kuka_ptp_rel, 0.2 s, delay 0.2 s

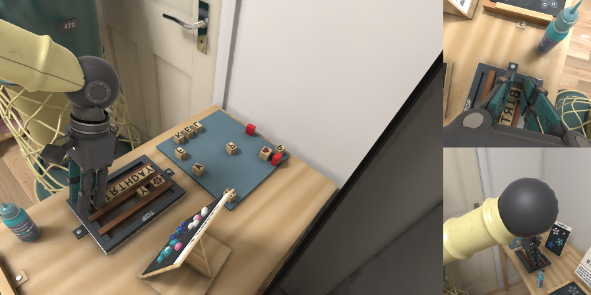R joints 130 38 36 121 -88 -71 -14, 641 -271 59, 8 -35 -93, -99 9 -12, 23. Torso joints 554. Camera 1002 -379 536, -37 60 -71, 79 61 10

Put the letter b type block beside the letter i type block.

PTP_REL {A1 -0.69, A2 -0.20, A3 0.19, A4 -0.71, A5 0.75, A6 -0.14, A7 -0.78}
GRIP(14.1)
